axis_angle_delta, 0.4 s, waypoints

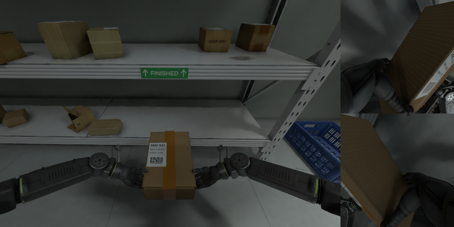R 421 -77 310, -21 97 13, 18 17 -97, 81, tips 13 -16 100, 17 100 96, 2 97 102, -11 94 100, -24 90 84. L 420 81 313, -20 -97 13, -18 17 97, 81, tips 13 14 100, 17 -103 93, 3 -100 100, -11 -97 98, -24 -94 81. Base. Head 0 37. Camera 140 0 834, 80 0 -60, 0 -100 0

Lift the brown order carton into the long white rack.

right position: 0.0 0.4 3.7; rotation: 0.98 -0.01 0.20 0.2; thumb: 0.0 2.6 0.5; index: 0.0 -0.6 0.3; middle: 0.1 -1.9 0.3; ring: 0.1 -0.9 0.3; little: 0.0 0.1 0.0
left position: 0.0 -0.3 3.7; rotation: -0.97 0.04 -0.26 0.1; thumb: 0.0 -2.3 0.5; index: 0.1 0.6 0.3; middle: 0.0 1.5 0.4; ring: 0.0 0.9 0.3; little: 0.0 -0.1 -0.1
base: 0.0 0.0 0.0
